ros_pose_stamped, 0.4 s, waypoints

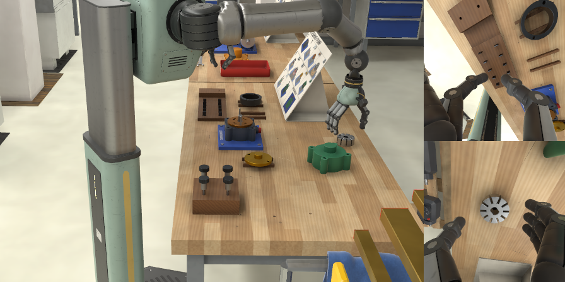R 655 -222 63, -2 0 -100, -98 22 2, 96, tips 0 -58 145, 23 56 146, 0 56 147, -23 56 146. L 447 283 181, -6 7 -100, 49 -86 -10, 20, tips 0 20 145, 23 -102 129, 0 -18 147, -23 -102 129. Base. Camera -657 -1524 806, 47 78 -41, 86 -51 1
right_pose: {position: {x: 0.6548, y: -0.2215, z: 0.0632}, orientation: {x: 0.625, y: -0.781, z: -0.006, w: 0.006}}
right_gripper: {position: 0.0963}
right_thumb: {thumb_x: 0.0000, thumb_y: -0.0581, thumb_z: 0.1447}
right_index: {index_x: 0.0230, index_y: 0.0560, index_z: 0.1463}
right_middle: {middle_x: 0.0000, middle_y: 0.0559, middle_z: 0.1466}
right_ring: {ring_x: -0.0230, ring_y: 0.0559, ring_z: 0.1464}
left_pose: {position: {x: 0.4469, y: 0.2829, z: 0.1813}, orientation: {x: -0.965, y: -0.257, z: 0.022, w: 0.044}}
left_gripper: {position: 0.0198}
left_thumb: {thumb_x: 0.0000, thumb_y: 0.0198, thumb_z: 0.1451}
left_index: {index_x: 0.0230, index_y: -0.1023, index_z: 0.1293}
left_middle: {middle_x: 0.0000, middle_y: -0.0178, middle_z: 0.1468}
left_ring: {ring_x: -0.0230, ring_y: -0.1023, ring_z: 0.1293}
base: {forward: 0.0000, left: 0.0000, turn_left: 0.000}

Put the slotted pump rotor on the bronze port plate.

right_pose: {position: {x: 0.6530, y: -0.2179, z: 0.0216}, orientation: {x: 0.647, y: -0.762, z: -0.006, w: 0.008}}
right_gripper: {position: 0.0835}
right_thumb: {thumb_x: 0.0000, thumb_y: -0.0507, thumb_z: 0.1447}
right_index: {index_x: 0.0230, index_y: 0.0477, index_z: 0.1463}
right_middle: {middle_x: 0.0000, middle_y: 0.0491, middle_z: 0.1466}
right_ring: {ring_x: -0.0230, ring_y: 0.0475, ring_z: 0.1463}
left_gripper: {position: 0.0203}
left_thumb: {thumb_x: 0.0000, thumb_y: 0.0190, thumb_z: 0.1451}
left_index: {index_x: 0.0230, index_y: -0.1019, index_z: 0.1298}
left_middle: {middle_x: 0.0000, middle_y: -0.0184, middle_z: 0.1468}
left_ring: {ring_x: -0.0230, ring_y: -0.1019, ring_z: 0.1298}
base: {forward: 0.0001, left: 0.0000, turn_left: 0.000}
